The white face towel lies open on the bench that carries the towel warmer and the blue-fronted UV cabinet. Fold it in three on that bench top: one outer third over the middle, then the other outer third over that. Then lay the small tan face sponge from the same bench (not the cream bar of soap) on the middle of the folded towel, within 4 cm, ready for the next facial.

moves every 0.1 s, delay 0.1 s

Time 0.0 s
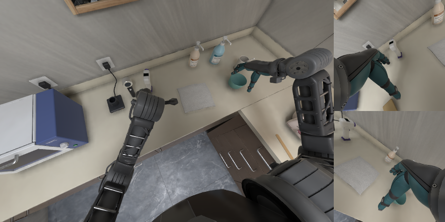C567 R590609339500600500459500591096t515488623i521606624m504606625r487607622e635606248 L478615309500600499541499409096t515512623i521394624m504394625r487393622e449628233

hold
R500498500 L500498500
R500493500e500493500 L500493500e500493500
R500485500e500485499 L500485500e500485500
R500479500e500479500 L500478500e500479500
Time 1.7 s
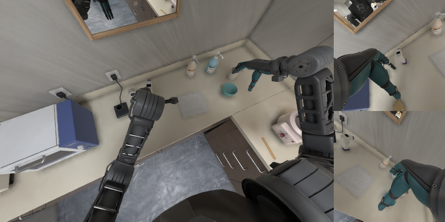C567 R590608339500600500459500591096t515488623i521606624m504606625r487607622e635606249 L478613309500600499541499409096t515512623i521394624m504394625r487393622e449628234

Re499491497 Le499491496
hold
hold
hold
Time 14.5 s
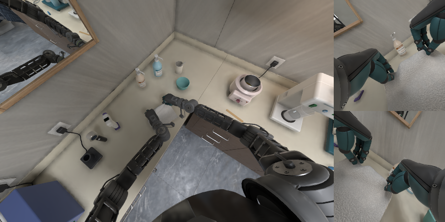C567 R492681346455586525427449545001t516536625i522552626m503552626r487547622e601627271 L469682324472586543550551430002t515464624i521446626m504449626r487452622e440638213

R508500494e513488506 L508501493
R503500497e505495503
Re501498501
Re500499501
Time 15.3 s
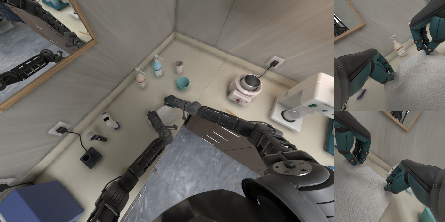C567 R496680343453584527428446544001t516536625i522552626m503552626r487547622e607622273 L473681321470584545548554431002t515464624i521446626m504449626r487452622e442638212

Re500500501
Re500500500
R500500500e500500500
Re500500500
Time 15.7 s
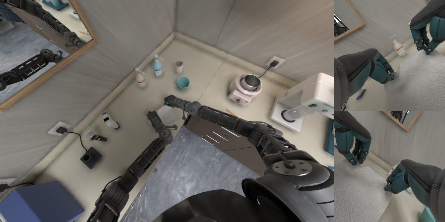C567 R496680343453584527428446544001t516536625i522552626m503552626r487547622e607622273 L473681321470584545548554431002t515464624i521446626m504449626r487452622e442638212

R500501496500502501500 L499501499501503500500
R502502490500505501500 L497503499501508501500
R503506483501508502500 L495507496502512502500
R506508483501510502500 L494509497503514502500
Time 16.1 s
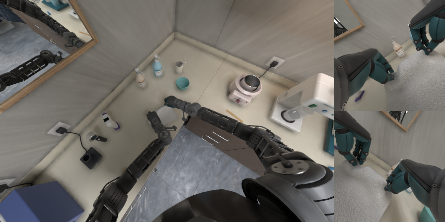C567 R496680342452583528430445545001t516536625i522552626m503552626r487547622e605627266 L473681321472584547546555430002t515464624i521446626m504449626r487452622e439638210

R507509487502511502500 L496511499504512502500
R506511489502510502500 L497513500504508502500
R503515493503508503500 L499515499503505501500
R501517498503506503500 L500514500502504500500
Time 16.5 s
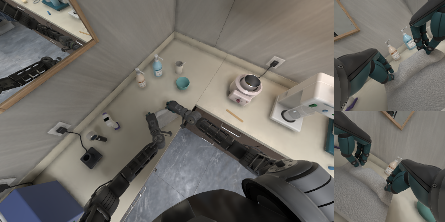C567 R498684336455581537439442554001t515536625i522552626m503552626r487547622e598637245 L471686320478580555531560426002t516464624i521446626m504449626r487452622e432638208

R500516501502504502500 L499513502502502500500
R498515501 L498512503
R499512502 L500509502
L500504501
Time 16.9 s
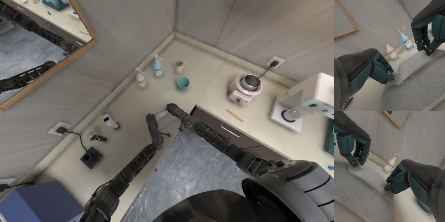C567 R498690335455579542445438556001t515536625i522552626m503552626r487547622e596638244 L470691321480579558528562426002t516464624i521446626m504449626r487452622e432638208

hold
hold
hold
hold
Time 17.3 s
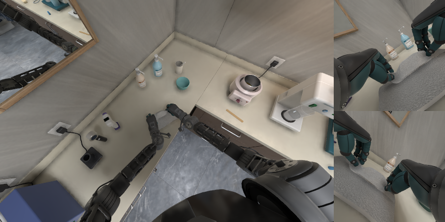C567 R498692336455579542445438556001t515536625i522552626m503552626r487547622e596638245 L470692321480579558528562427002t516464624i521446626m504449626r487452622e433638208

R494497506497498496500 L496498504495498498500
R488494513494496491500 L492495509490496495500
R484492519492495489500 L489492513488495494500e498496511
R484493520490494488500 L489492514487494493500
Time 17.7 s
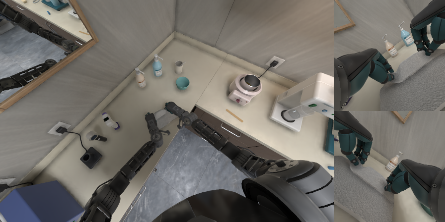C567 R495691339460584536438446557001t515536625i522552626m503552626r487547622e591640245 L468691323481585550534553422002t516464624i521446626m504449626r487452622e433637209

R484495520490494487500 L491494513486494493500
R484497520490494487500 L491497513486494493500
R483500520490494487500 L489501513486494493500
R484503520490494487500 L489503513486494492500i499512496
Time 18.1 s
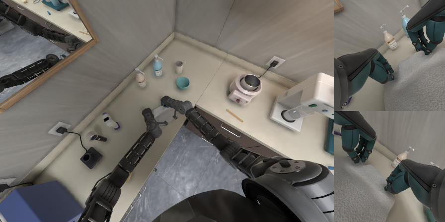C567 R489690347474595520425467557001t515536625i522551626m503551626r487547622e579641254 L464690328487594531545533417002t516465625i521446626m504449626r487452622e433635215

R484504520491495488500 L489504514486494492500
R484505518491495488500 L489505513486494493500
R485505516492495489500 L491505511488495494500t501483494
R489504514494496491500e482482532 L493504509491496495500
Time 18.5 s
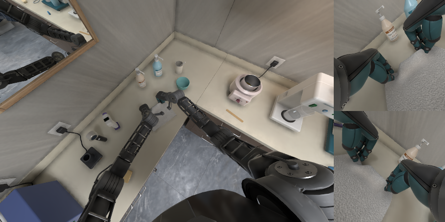C567 R483692354490599505416489553000t516535625i522551626m503551626r487547622e567636270 L460692332496599510555511417002t515466625i521448626m504450626r487453622e437632224

R495502507496498495500e493487521 L496503504495498497500i499511496
R500501503
hold
hold
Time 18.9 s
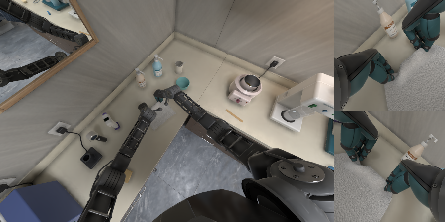C567 R481693357497600500414497551000t516535625i522551626m503550626r487547622e562631279 L459693334500600504557503418002t515466625i521448626m504450625r487453622e439630228

Lm501505498
hold
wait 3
Rt501516494i499492497m501498498r500503500 Lt501485495i499507497m500502498r500498500
Rt500503498i500508501m500509500r499511501 Lt500497498i500494500m499490500r499489501
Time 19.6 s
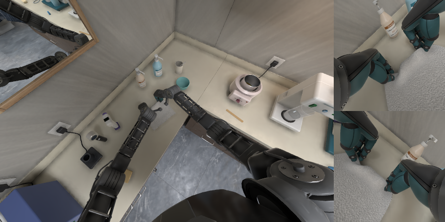C567 R481693357496600500414497551000t516535625i522551626m503550626r487547622e562631279 L459693334499600504557504418002t515467625i521449626m504450626r487453622e439630228

Rt499487499i499519501m500518500r499521501 Lt500511499i500482501m499477501r499479501
Rt500482500i500523501m500522501r500523500 Lt500517500i500474501m500476501r500477500
Rt500481500i499521498m500515500r501515499 Lt500518500i500480499m500484499r501485499
Rt500490500i500512498m500511500r501509499 Lt500510500m500492499r501491499
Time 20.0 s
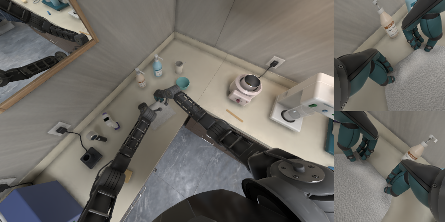C567 R481693357496600500414497551016t515531624i521561628m504562625r487562623e562631279 L459693334499600504557504418018t515470624i521438627m504435626r486438623e439630228

Rr500507499 Lt500503500m500497499r500494499
L500500501
Rr500503500
Rt500501500 Lr500499500
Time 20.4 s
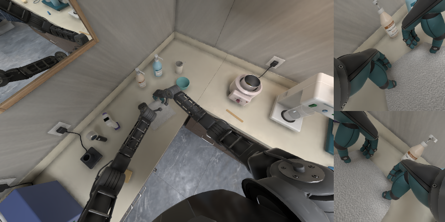C567 R481693357496600500414497551046t515516625i521577625m504577626r487577622e562631279 L459693334499600504557504418045t515483624i521423625m504423625r487424622e439630228

hold
R500499501
L499499501499501500500
R499498501500501499500 L498498501
R499497502499502499500 L497497503499501500500
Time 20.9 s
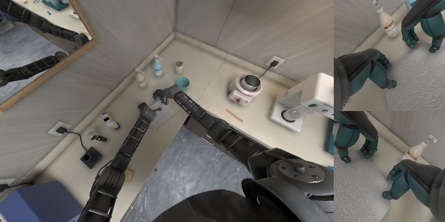C567 R481692357496600500414497551045t515517625i521577625m504577626r487578622e562631279 L459693334499600504557503418045t515483624i521423625m504423625r487423622e439629228

R497495502499502499500 L496496504499502499500
R497494504498503498500 L494493506498503498500
R496493505498504497500 L492492507497504498500
R495492506498505497500e496493510 L491492508496504498500
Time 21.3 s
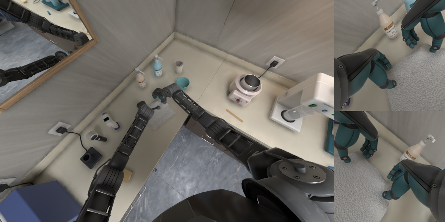C567 R480690358499600498416500555045t515517625i521577625m504577626r487578622e561630280 L457691336501600501554500416045t515483624i521423625m504423625r487423622e437628229

R496491506498504497500e498491512 L491492509496505498500
R497492506498504497500e496492510 L492492508497505498500
R496493505498504497500 L493492507498504498500
R496495503499503498500 L494494504498502499500
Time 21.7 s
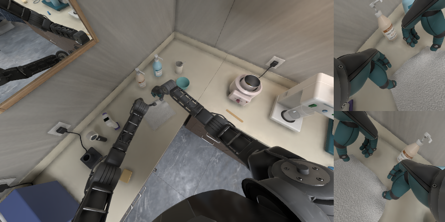C567 R479687360503600496420505559045t515517625i521577625m504577626r487578622e559627284 L454688339504600496549495413045t515483624i521423625m504423625r487423622e435625233

R498496502499502499500 L496496503498502499500
L498498502
hold
hold
